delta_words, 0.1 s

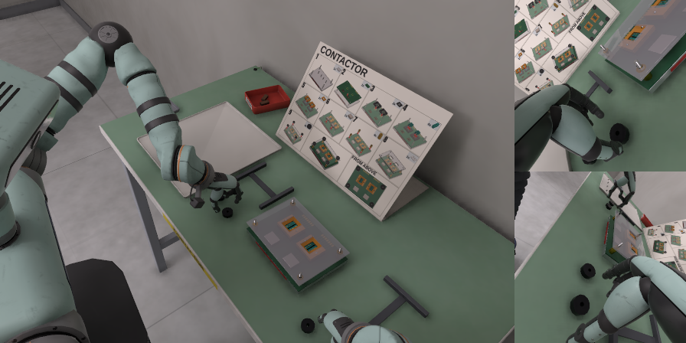R 136 745 300, 1 100 0, -28 0 96, 61, tips 13 -10 103, 13 89 104, 5 37 66. L -75 747 641, 0 100 0, -86 -1 -52, 26, tips 13 -13 105, 13 -66 106, 5 -37 62. Base. Camera 1647, 0 70 71, 100 0 0

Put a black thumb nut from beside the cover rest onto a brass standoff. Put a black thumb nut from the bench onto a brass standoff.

R close 2t500505501i500497501m500500497 L tipaway 0 open 1t500500500i500500500m500500500 B500500500
